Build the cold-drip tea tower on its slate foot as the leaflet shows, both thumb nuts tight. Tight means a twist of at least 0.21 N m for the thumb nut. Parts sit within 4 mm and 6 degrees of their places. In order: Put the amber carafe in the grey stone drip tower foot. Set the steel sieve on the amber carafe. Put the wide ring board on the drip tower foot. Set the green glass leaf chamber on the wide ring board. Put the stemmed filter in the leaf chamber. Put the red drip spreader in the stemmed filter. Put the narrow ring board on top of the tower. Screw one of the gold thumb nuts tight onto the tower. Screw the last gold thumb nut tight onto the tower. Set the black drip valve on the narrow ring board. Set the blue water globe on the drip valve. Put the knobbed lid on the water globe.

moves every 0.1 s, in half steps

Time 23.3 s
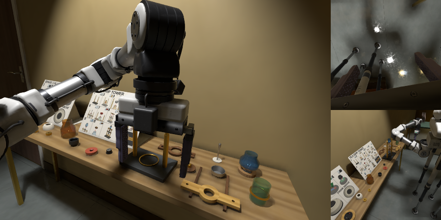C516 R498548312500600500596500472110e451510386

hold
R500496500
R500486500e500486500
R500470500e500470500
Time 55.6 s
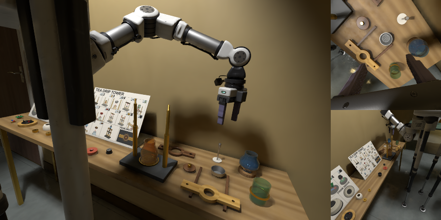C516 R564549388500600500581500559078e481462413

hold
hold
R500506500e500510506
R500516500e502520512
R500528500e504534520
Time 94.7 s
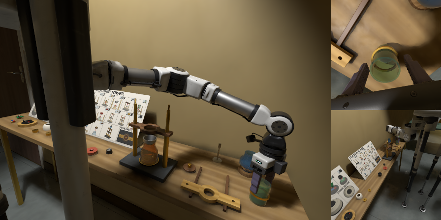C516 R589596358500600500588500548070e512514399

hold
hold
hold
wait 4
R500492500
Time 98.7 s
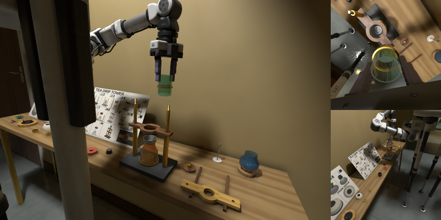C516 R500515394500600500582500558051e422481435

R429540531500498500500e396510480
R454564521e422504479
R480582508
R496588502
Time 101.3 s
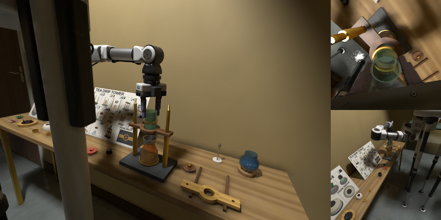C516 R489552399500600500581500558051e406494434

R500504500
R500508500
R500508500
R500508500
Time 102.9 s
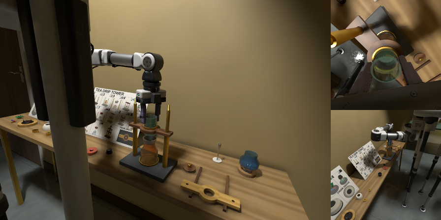C516 R489558399500600501581500558051e406497435

R500502500
R500504500
R500504500
R500504500
R500500500
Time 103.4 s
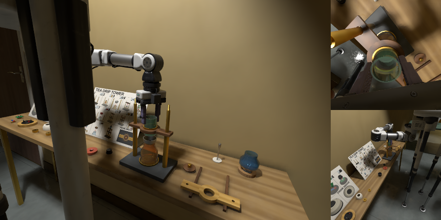C516 R489558399500600500581500558051e406497435

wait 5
R500500500500500500517
hold
hold
hold
hold
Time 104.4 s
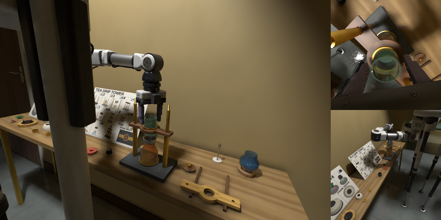C516 R489558399500600500581500558068e406497435

hold
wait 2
R500492500
R500484500
R500470500
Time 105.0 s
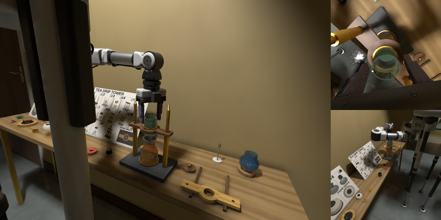C516 R489556399500600500581500558068e406497434

R500456500
R500440500
R502428500
R508416500
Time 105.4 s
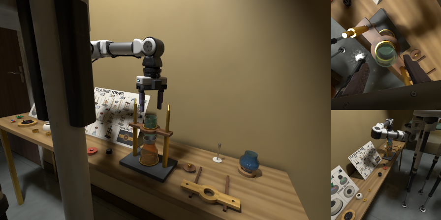C516 R490543399500600501581499558068e406491433

R518414502500502500496
R538434507500510500500
R560460513500520500493
R582484514500526502500
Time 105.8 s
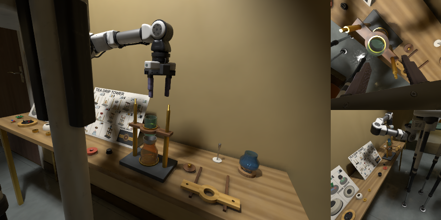C516 R499531400500600500586499551061e414485434

R592498516500528502496
R596506516500528500500
R598508518500528498496
R598506518500528498500
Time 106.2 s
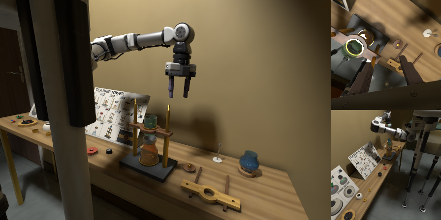C516 R519532404500600500595500532053e433485437

R598506518500528498496
R596506516500528498500
R594508516500528500496
R594508518502528500500
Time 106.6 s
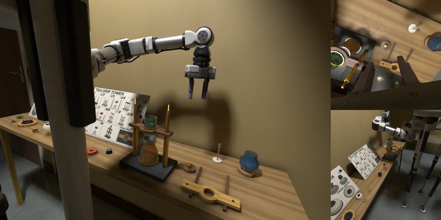C516 R538533408499600500599501513045e451487436

R594512516502530498496
R590518516502530498500
R582526516500528498500
R576542517500520498500
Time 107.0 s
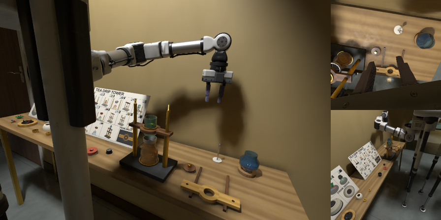C516 R556537411500600500600500493041e467490432

R572558517500514498496
R562572515502512500500
R552580511502512498500
R538588509500508498500
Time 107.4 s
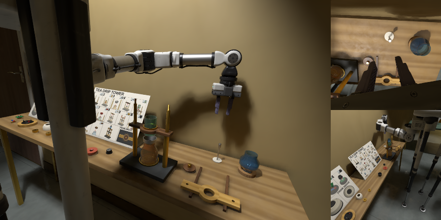C516 R568551413500600500599500484037e478497429

R528592507500506498500
R518590504
R508582502502502500503
R502570500
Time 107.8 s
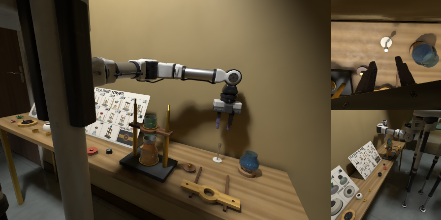C516 R571569414500600500598500482037e482506428

R500558500
R500548500
R500538500500500498503
R500528500500500500496
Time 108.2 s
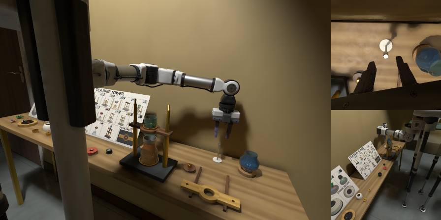C516 R571579414500600500598500482040e482511427

R500518500
hold
hold
hold
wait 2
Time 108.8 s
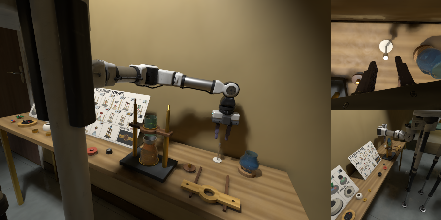C516 R572580414500600500598500482036e482512427

R500504500500500498503
R500510502500500498497
R500520502
R500526500500500502495
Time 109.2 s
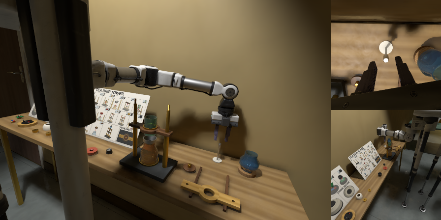C516 R572583414501600500598500482032e482513427

R500530498
R500532500
R500528500
R500522500
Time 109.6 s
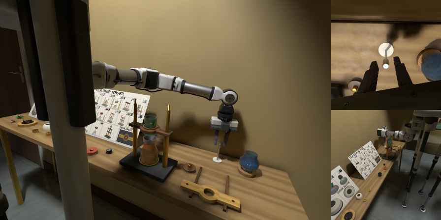C516 R572589414500600500598500482031e483516427

R500516500
R500510500
R500504500
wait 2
R500500500500500500469
hold
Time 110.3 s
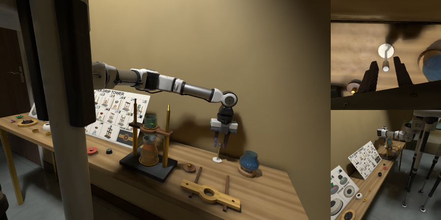C516 R572590414500600501598500482031e483518427

hold
hold
hold
hold
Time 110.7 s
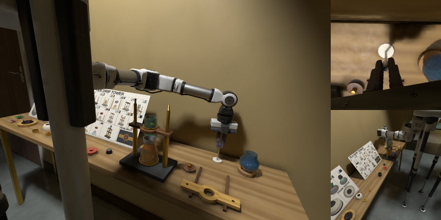C516 R572590414500600501598500482011e483518427

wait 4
R500494500
R500486500
R500472500
R500460500
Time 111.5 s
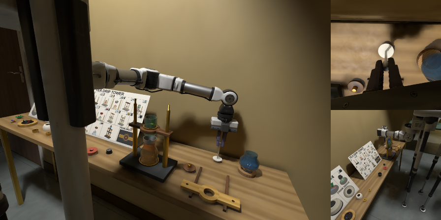C516 R572588414500600501598500482011e483516427

R496444500
R492432500
R482422502e478468512
R472418505
